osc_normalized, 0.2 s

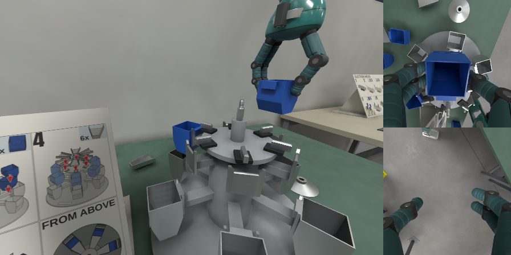R 298 -409 388, -1 0 -100, 97 26 -1, 76, tips 0 -47 145, 12 46 147, -12 46 146. L 541 38 300, 2 -1 -100, -53 -85 -1, 51, tips 0 34 145, 12 -34 147, -12 -33 147. Base. Head 30 21. Camera 188 46 323, 81 47 -36, 50 -87 0

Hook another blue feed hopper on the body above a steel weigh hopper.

[0.000, 0.000, 0.000, 0.000, 0.000, 0.000, -0.21, 0.000, 0.000, 0.000, 0.000, 0.000, 0.000, 0.000, 0.000, 0.000, 0.004, -0.120, -0.160, -0.010, 0.003, -0.156, 0.43, 0.000, 0.000, 0.000, 0.000, 0.000, 0.000, 0.000, 0.000, 0.000, 0.000, 0.000, 0.000, 0.000, 0.000]
